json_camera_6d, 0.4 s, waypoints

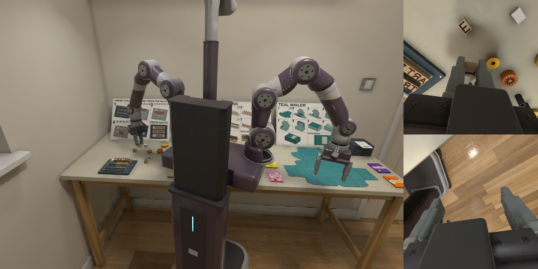R 544 170 916, -1 91 41, 90 19 -40, 94. L -388 51 1329, 0 91 42, 82 -24 53, 21. Base. Camera 674, 1 -91 -41
{"right": {"position": [0.544, 0.170, 0.916], "rotation": [0.440, -0.369, 0.819, 0.898, 0.190, -0.396], "gripper": 0.094}, "left": {"position": [-0.388, 0.051, 1.329], "rotation": [-0.579, -0.341, 0.741, 0.815, -0.241, 0.526], "gripper": 0.021}, "base": [0.000, 0.000, 0.000]}

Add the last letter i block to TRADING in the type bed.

{"right": {"position": [0.544, 0.170, 0.916], "rotation": [0.440, -0.369, 0.819, 0.898, 0.190, -0.396], "gripper": 0.094}, "left": {"position": [-0.460, 0.094, 1.233], "rotation": [-0.935, -0.156, 0.318, 0.354, -0.380, 0.855], "gripper": 0.016}, "base": [0.000, 0.000, 0.000]}
